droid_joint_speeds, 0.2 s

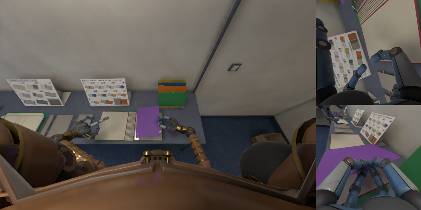R joints -24 -26 13 101 90 -51 27, 444 -5 127, 44 86 -25, 67 -50 -55, 3, tips 0 -14 177, 11 -3 176, 2 9 178, -7 -1 178. L joints 29 -12 32 113 52 -95 -32, 406 507 166, 65 -30 -70, -74 -44 -51, 24, tips 0 22 162, 143 0 160, 0 -22 163, -146 0 158. Torso joints 642. Base. Head 0 60. Camera 97 1 1011, 50 0 -87, 0 -100 0

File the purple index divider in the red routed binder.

[0.04, 0.03, -0.03, -0.19, 0.08, 0.01, -0.13, 1.00, 0.000, 0.000, 0.000, 0.000, 0.000, 0.000, 0.000, 0.000, 0.000, 0.000, 0.000, 0.000, 0.00, 0.00, 0.00, 0.00, 0.00, 0.00, 0.00, 0.88, 0.000, 0.000, 0.000, 0.000, 0.000, 0.000, 0.000, 0.000, 0.000, 0.000, 0.000, 0.000, 0.000, 0.000, 0.000, 0.00, 0.00, 0.00]
